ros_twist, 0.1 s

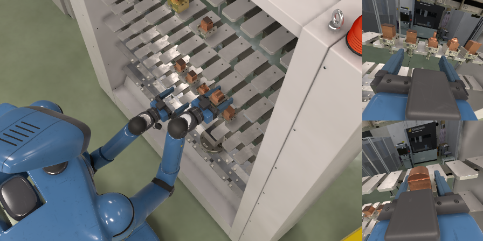R 667 -73 1325, 100 1 0, 1 -100 0, 59. L 602 127 1128, 100 0 -1, 0 -100 0, 94. Base. Camera 55 -632 2596, 29 39 -87, 78 -62 -2

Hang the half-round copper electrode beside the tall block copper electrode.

right_twist: {linear: {x: -0.044, y: -0.031, z: -0.087}, angular: {x: 0.00, y: 0.00, z: 0.00}}
right_gripper: {position: 0.040}
left_twist: {linear: {x: 0.000, y: 0.000, z: 0.000}, angular: {x: 0.00, y: 0.00, z: 0.00}}
left_gripper: {position: 0.094}
cmd_vel: {linear: {x: 0.000, y: 0.000}, angular: {z: 0.00}}
